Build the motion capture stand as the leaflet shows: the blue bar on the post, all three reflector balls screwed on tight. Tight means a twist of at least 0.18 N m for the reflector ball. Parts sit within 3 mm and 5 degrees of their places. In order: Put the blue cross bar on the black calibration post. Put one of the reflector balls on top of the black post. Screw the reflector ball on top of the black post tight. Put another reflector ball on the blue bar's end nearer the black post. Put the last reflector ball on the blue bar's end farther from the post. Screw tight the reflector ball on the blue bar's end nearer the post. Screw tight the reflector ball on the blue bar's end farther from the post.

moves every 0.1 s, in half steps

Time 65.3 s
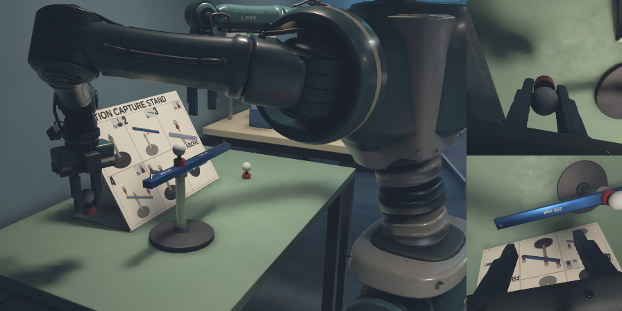C517 R481559529500600500449500414069e550508559 L426596474500600501577500564027e444511407

R540554606500398500500 L495386504
R539558605500398500500 L495386504
R536560601500398500500 L499386506e511456492
R538564602502398501500 L498384504e513452496
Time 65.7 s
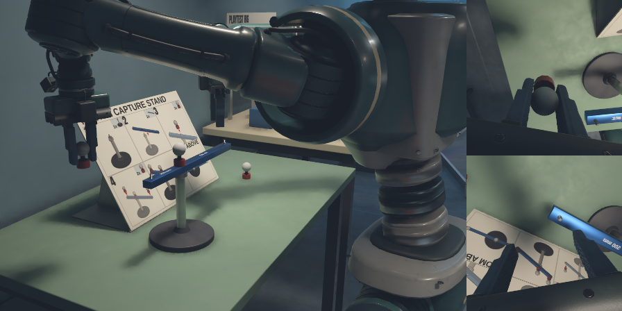C517 R490572554500600499528499404069e562516568 L425569475500600500577500564027e446502404

R541566604502400501500 L497386501e514454498
R540568603500400500500 L498404499e512464499
R539570600500398500500 L498424499e511470501
R537570600500398500500 L498460499e505486503
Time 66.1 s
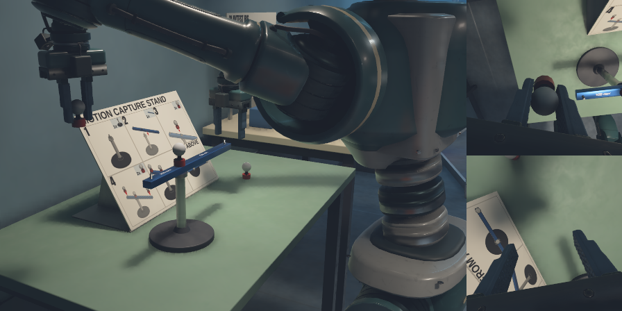C517 R498587575500600500585500447069e572523571 L424550475500600500577500564027e449494403

R539570600500398500500 L498486499
R539574596500398500500
R540578590502398501500
R536572574502398501500
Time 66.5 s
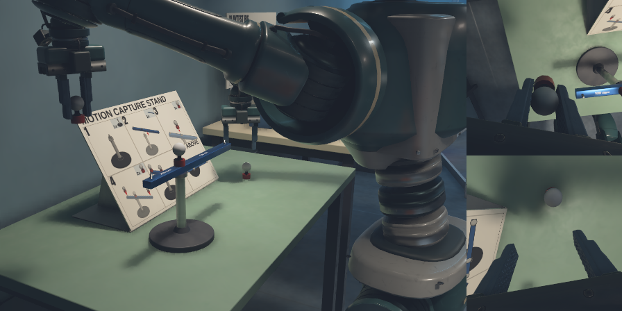C517 R507603595500600500599500517069e576530572 L424549475500600500577500564027e449493403

R530560560502402501500
R519544541500424500500
R513530527500450500500
R506514514502476501500
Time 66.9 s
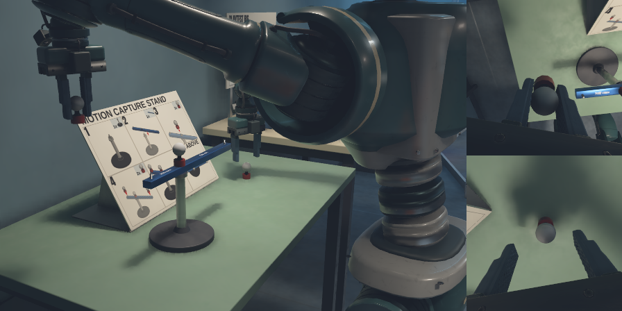C517 R511611603500600500580500561069e575535571 L424549475500600500577500564027e449493403

hold
hold
hold
R498524499
R497548501500500500492
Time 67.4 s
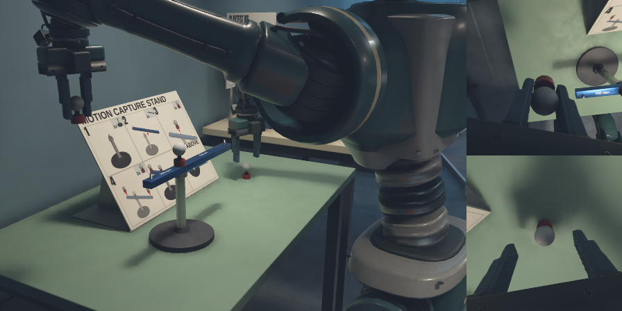C517 R510611603500600500579500561069e575536571 L424549475500600500577500564027e449493403

R500558500
R500548500500500500486
R500534500
R500520500
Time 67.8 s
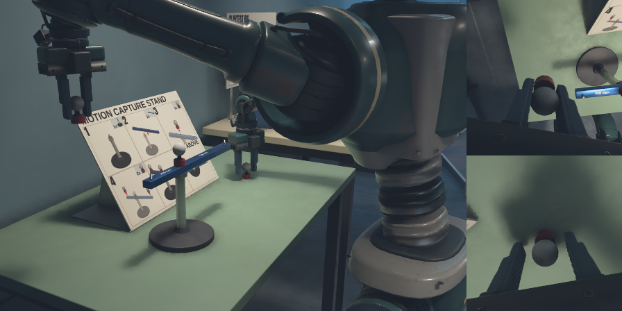C517 R510623603500600500579500561049e572541569 L424549475500600500577500564027e449493403

R500508500
hold
hold
R500500500500500500472
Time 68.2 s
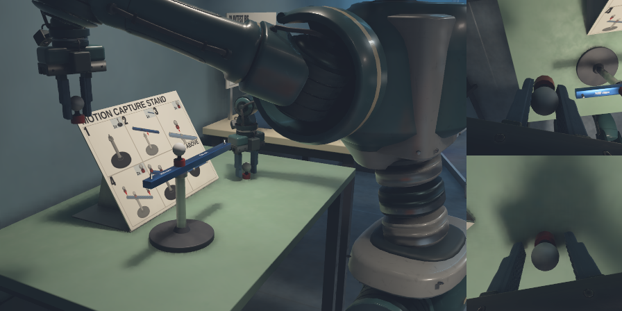C517 R510624603500600500579500561049e571542569 L424549475500600500577500564027e449493403

hold
hold
hold
hold
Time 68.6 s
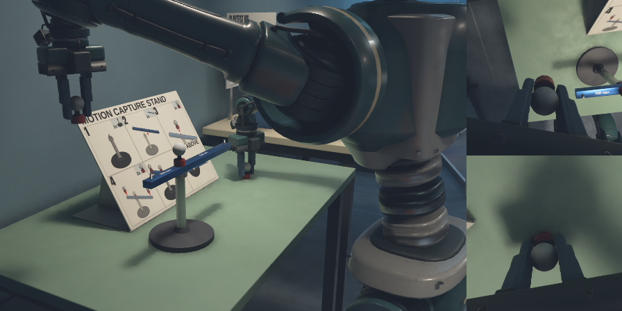C517 R510624603500600500579500561027e571542569 L424549475500600500577500564027e449493403

hold
hold
R500500500500500500490
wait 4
R500472500500490500500 L513508500500478500500
R500440496500480500500 L527518500500452500500
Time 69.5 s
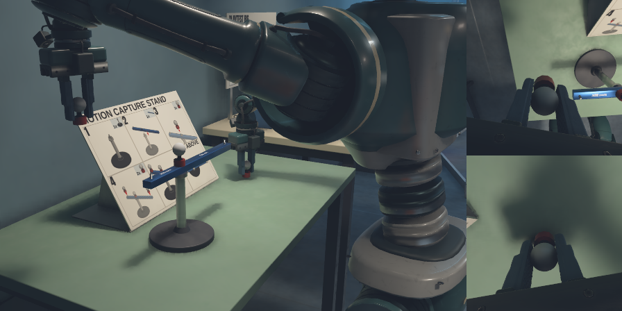C517 R510620603500600500576500565027e572541569 L426551475500600500570500572027e449493403

R495408479500470500500 L538528499500430500500
R486396457500464500500e525442517 L547534501500416500500e504492493
R476396436498462499500 L552538504501408498500e504490497
R473408421498460499500 L554538505501406498500e504488500
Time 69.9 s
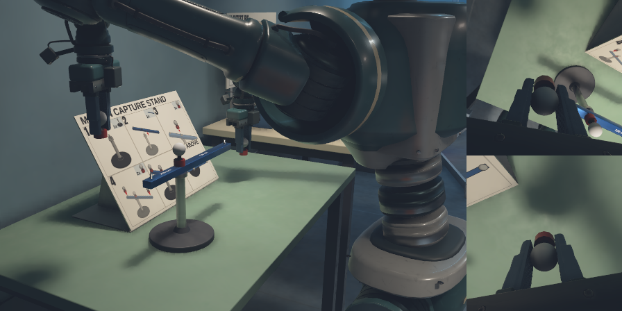C517 R508602595500600501560500580027e577530572 L434557475500600500525500597027e450492402

R468420412498460499500 L553540502501406498500e504490502
R467428407500460500500 L555538503500406500500e502494505
R464432399498462499500 L555536503500406500500e495510504
R462434393498462499500 L554536505500406500500
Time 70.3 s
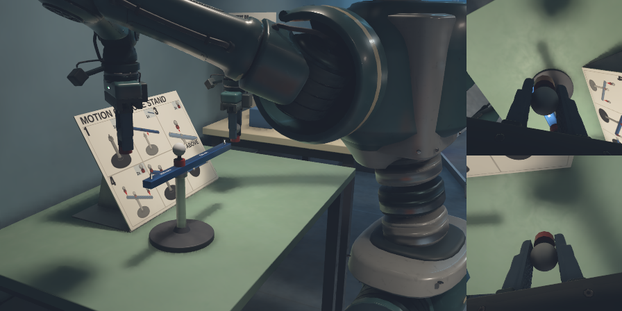C517 R500585573500600500532500595027e576523572 L447566476500600500451500587027e450492403

R458438389498460499500 L548530507501406498500
R458444389500460500500 L540524509501410498500
R464456403500460500500 L529518506500430500500
R474468419500464500500 L520512501500454500500e504490509
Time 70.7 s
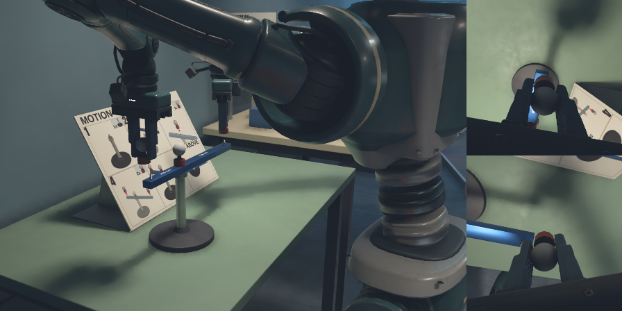C517 R492574552500600501503499600027e566518570 L455571477500600500412500548027e450491406

R481482441498472499500 L511506501500478500500e504490505
R488492462500482500500 L503502499500492500500
R493500483500490500500 L500500500
hold
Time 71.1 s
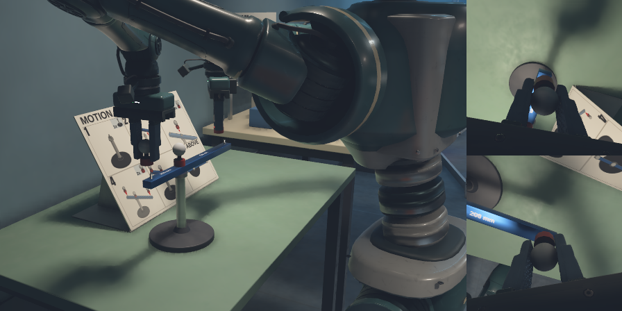C517 R490572545500600501491499600027e562517567 L455571477500600501409500542027e450490407

hold
R502500501
hold
R504502500 L503502504
R508504502 L504506506
R511506501 L504508509
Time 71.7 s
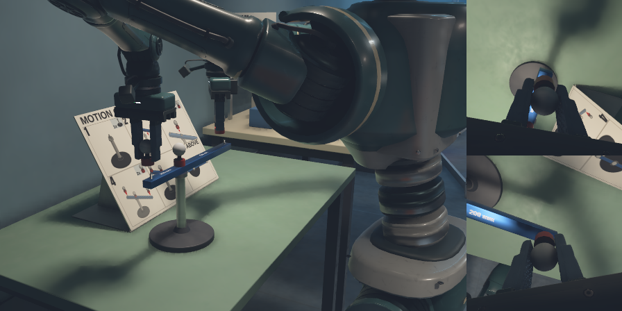C517 R491573545500600500492500600027e562517568 L456572478500600501409500542027e450490407

R511506501 L504508509
R511506501 L503508508
R510508503 L504508506
R507510504 L504510506
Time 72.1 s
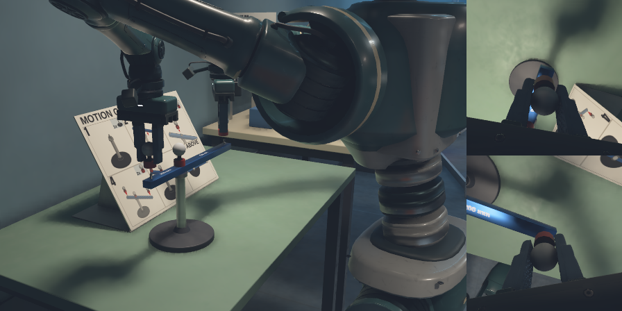C517 R493574545500600500492500600027e564518569 L456573479500600501409500542027e450491410

R504510502 L503510504
R502508501 L501510503
R501506498 L500510500
R501506498 L500510500
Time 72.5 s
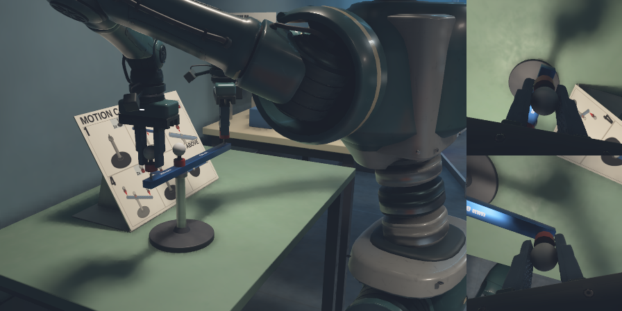C517 R493576545500600501492500600027e565519569 L457576480500600501409500542027e450492411

R499508497 L500508500
R501508498 L500506500
R500508500 L500508500
R500508500 L500510500
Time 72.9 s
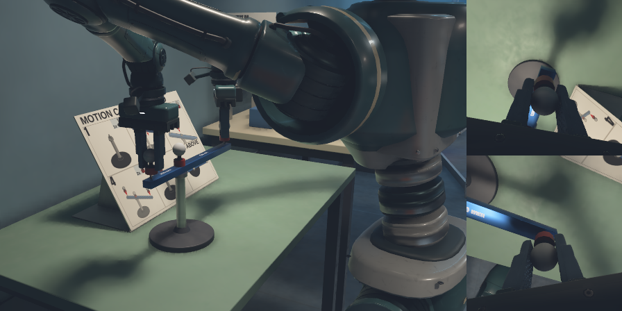C517 R493577545500600501492499600027e565520569 L457577480500600501409500542027e449493411

R500500500 L500500500
hold
hold
hold
hold
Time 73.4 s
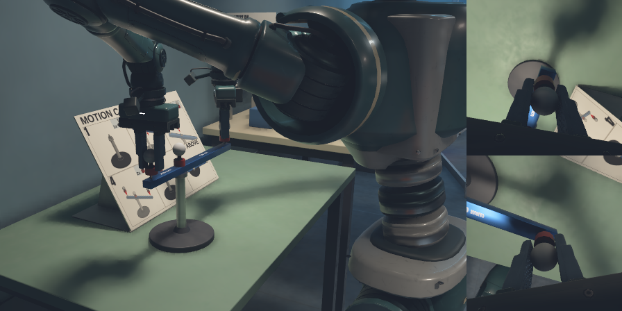C517 R493578545500600500492500600027e565520569 L457577480500600501409500542027e449493411

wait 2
R499498502 L498500499
R499496502
R497498501 L498502499
R497504501 L500504500
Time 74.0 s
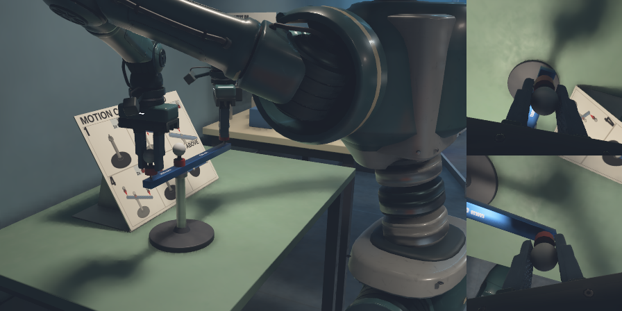C517 R493577545500600500492500600027e565519569 L457577480500600501409500542027e449493411

R500508500 L500506500
R502510501 L500512500
R500514500 L500514500
R497498501 L499500502
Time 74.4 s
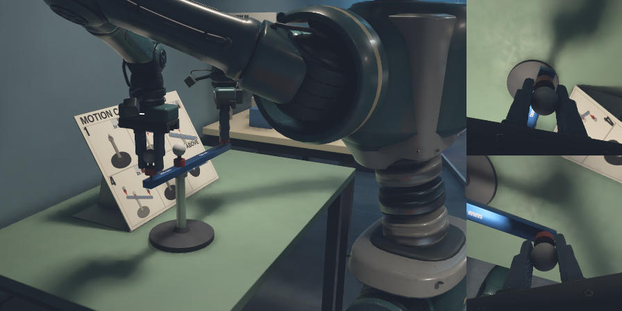C517 R493579545500600500492500600027e565520569 L457578480500600501409499542027e449493411

R497492501 L500500500
hold
hold
hold
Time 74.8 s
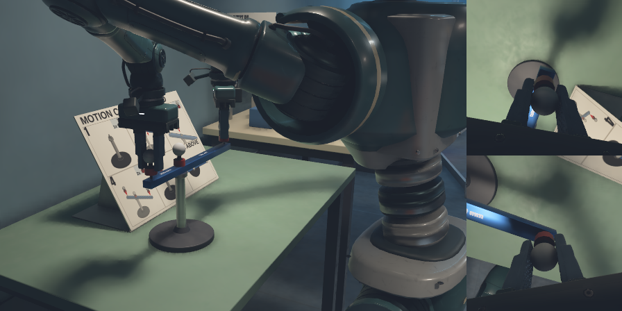C517 R493577546500600501492499600027e564520569 L457577480500600501409500542027e449493411

hold
R502502501
hold
R499500502
R499502502 L500502500
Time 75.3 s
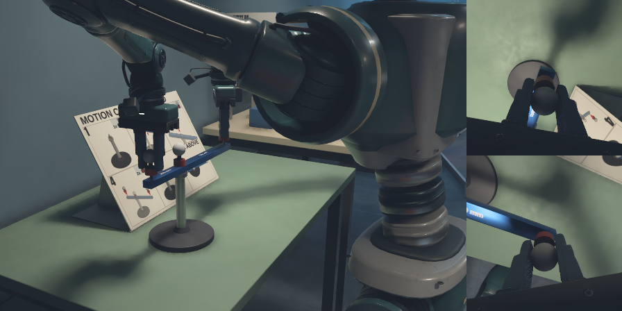C517 R493577546500600500492500600027e565520569 L457577480500600501409500542027e449493411

R499504502 L500504500
R499508502 L500508500
R499508502 L502510501
R500508500 L502510501
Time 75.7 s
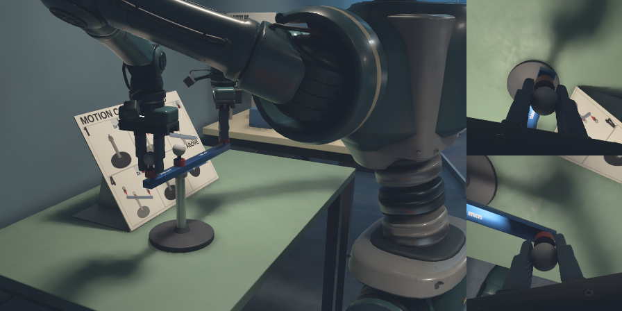C517 R493579546500600500492500600027e565520569 L457579480500600501409500542027e449493411

R500508500 L500508500
hold
L501504498
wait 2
R499504502500550500500 L501504498500550500500
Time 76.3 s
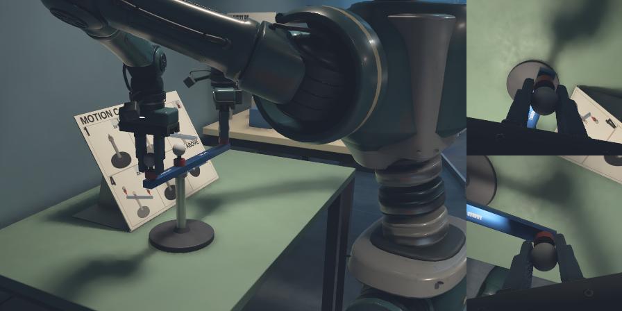C517 R493579546500600500492500600027e564520569 L457579480500600501409500542027e449494412

R499504502500598500500 L501504498500600500500e494516495
R499504502500622500500 L501504498500624500500
R499504502500624500500 L501504498500626500500e495514493
R499504502500626500500 L501504498500626500500
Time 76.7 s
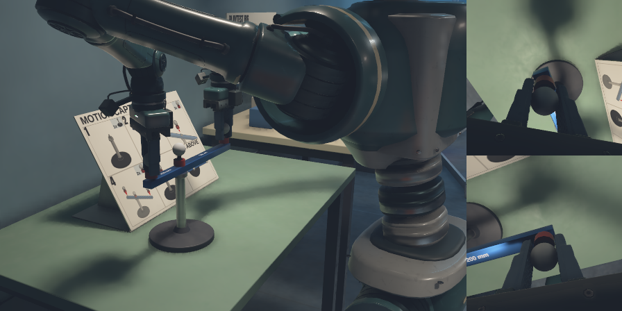C517 R493579546500600500564500577027e565521569 L457579480500600501465500594027e448497410

R499504502500624500500 L502504496500626500500
R499504502500624500500 L501504498500626500500e496514495
R499504502500624500500 L501504498500626500500
R499504502500626500500e500494500 L499504497500626500500e497510496
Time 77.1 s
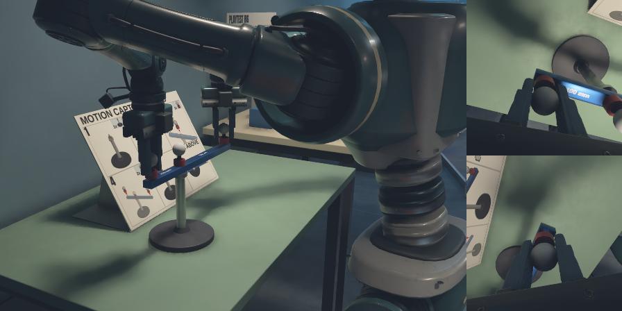C517 R493579546500600500599500511027e565521569 L457579480500600500541500591027e447500409

R500504500500626500500 L499504497500628500500
R502504501500624500500 L498504499500626500500
R502504501500624500500 L498504499500626500500e497510496
R502504501500624500500 L498504499500626500500
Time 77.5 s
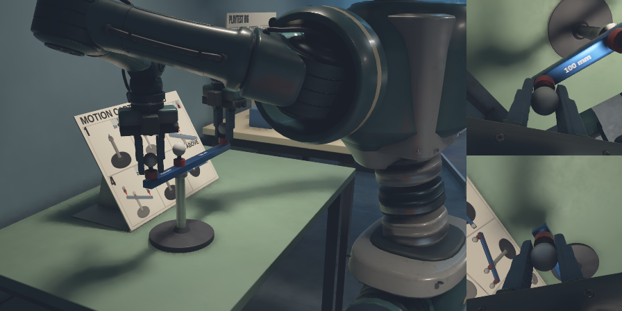C517 R494579546500600500564500423027e565520569 L457579480500600500599500514027e446502409

R502504501500626500500 L498502499499626502500
R502504501500626500500 L500504500500626500500e497510496
R500504500500626500500 L500504500500628500500
R500504500500624500500e496496498 L500502500502626501500
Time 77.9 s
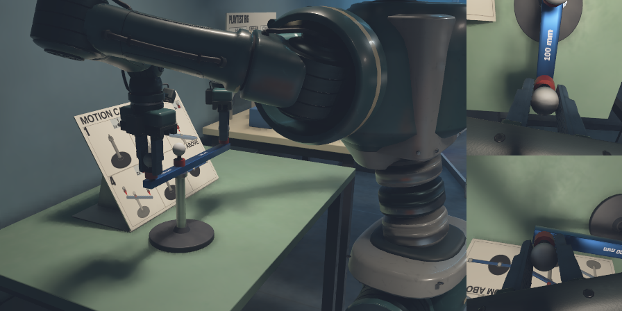C517 R494579545500600500480500402027e565521569 L457579480500600500572500431027e446504408

R500504500500624500500 L500502500502626501500
R500504500500624500500 L500502500502626501500e499504497
R500504500500624500500 L502502501502626501500
R498504499500624500500 L502502501502626501500
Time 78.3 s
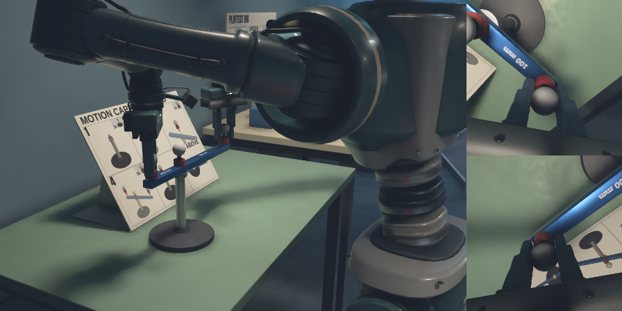C517 R493579545500600500412500453027e565520569 L456579480500600500491500400027e445506408

R498504499498626499500 L500502500502626501500e498508495
R498504499500624500500 L502502501502626501500
R500506500500624500500e498496499 L502504501500626500500
R500506500500624500500 L502504501500626500500
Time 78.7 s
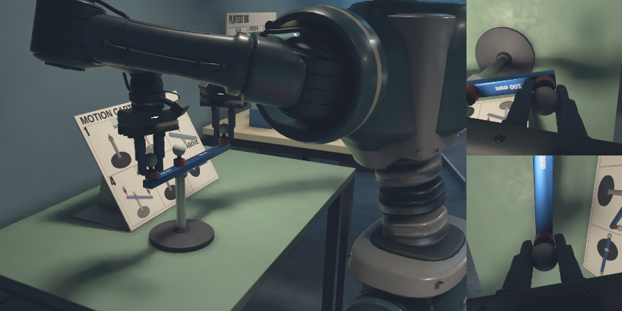C517 R493579545500600500408500539027e564520569 L456579480500600500416500445027e445508408

R500506500500608500500 L502504501500608500500
R500506500500526500500 L500504500500526500500e500502496
R500506500500436500515 L500504500501436498514
R500504500500386500507e500498500 L500506500500386500507e501494498
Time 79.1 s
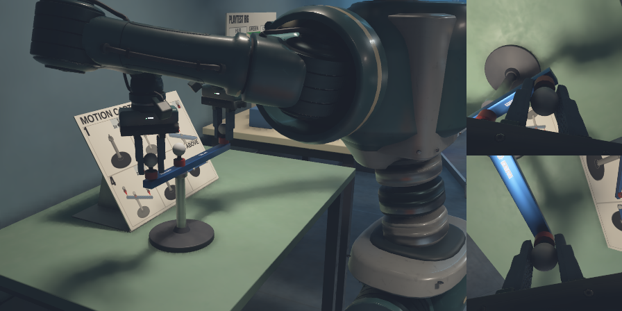C517 R493579545500600500419500558027e564520569 L457580480500600501406500466033e445508408

R500504500500376500500 L497502501500374500500
R501500498500376500500 L500498500500374500500e502488501
R503500499500376500500 L500498500500376500500
R502500501500376500500 L500498500500376500500e502488501
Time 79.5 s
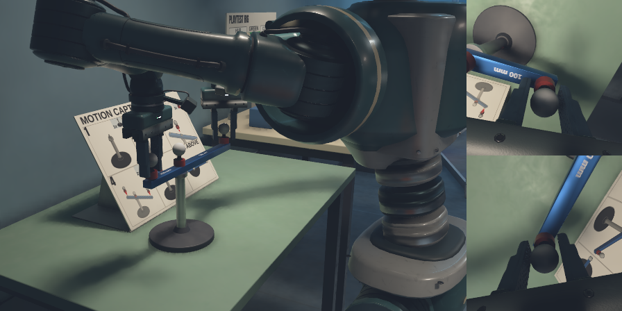C517 R493580545500600500401500484034e565520569 L456580480500600501458500409034e445507408

R499500502500376500500 L498498499500376500500
R500500500500376500500 L500498500500376500500e502490501
R500498500500376500500 L500500500500376500500
R499498502500374500500 L500502500500376500500e503490504
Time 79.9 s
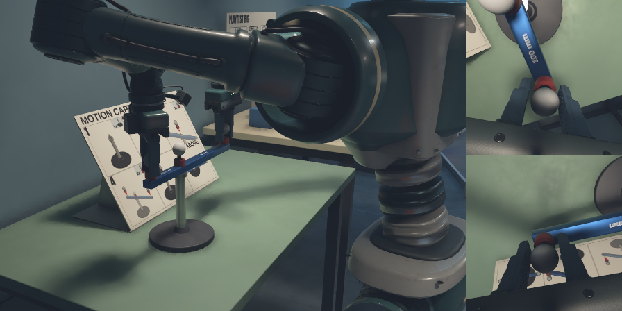C517 R494580545500600500450500413034e565520569 L456579480499600500544500410034e445505408

R499500502500374500500 L500500500500374500500
R500502500500376500500 L499500502500376500500e503488504
R500500500498376499500 L500502500501376498500
R500500500498376499500 L500502500501376498500e503490504
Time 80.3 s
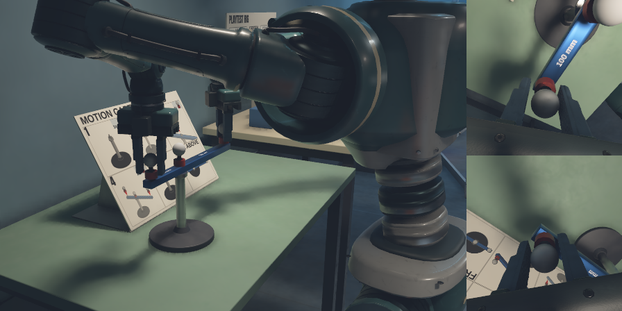C517 R494580546500600500547500412034e565521569 L457580480500600500599500490034e446503409

R500500500500376500500 L501502498500374500500
R500500500499376502500 L500500500500374500500e503490504
R498502499500376500500 L501502498500376500500
R498502499500374500500 L500500500500376500500e504486502
